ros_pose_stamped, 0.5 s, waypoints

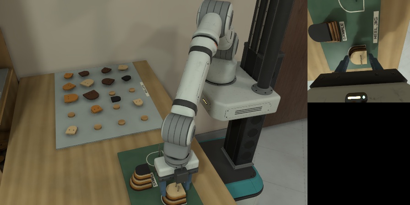R 449 540 53, -1 0 -100, -100 -6 1, 61. Base. Camera 630 1005 709, -20 -79 -58, -97 25 0
pose: {position: {x: 0.4492, y: 0.5400, z: 0.0534}, orientation: {x: 0.727, y: -0.687, z: -0.003, w: 0.004}}
gripper: {position: 0.0612}
base: {forward: 0.0000, left: 0.0000, turn_left: 0.000}

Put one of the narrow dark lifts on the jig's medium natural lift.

pose: {position: {x: 0.4582, y: 0.5121, z: 0.0971}, orientation: {x: 0.724, y: -0.690, z: -0.005, w: 0.001}}
gripper: {position: 0.0562}
